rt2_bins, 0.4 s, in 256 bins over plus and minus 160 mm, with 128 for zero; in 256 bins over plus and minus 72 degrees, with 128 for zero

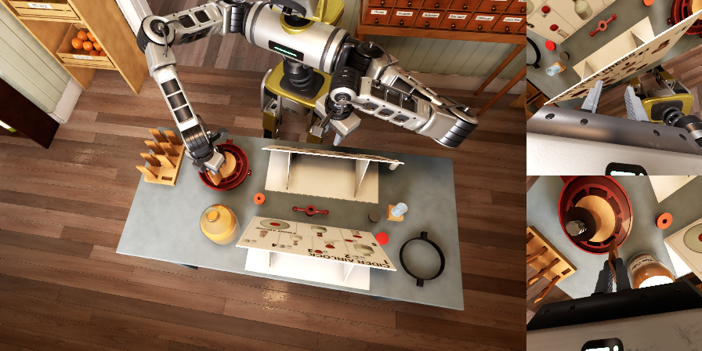R 487 -71 1024, 0 0 -100, 0 100 0, 8. L 280 235 1181, 0 1 -100, -38 -93 -1, 40. Base. Camera 716 323 1922, -30 -24 -92, -50 86 -7

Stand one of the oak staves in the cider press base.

0 106 142 126 129 129 100 255 128 128 128 128 128 128 163 128 128 128
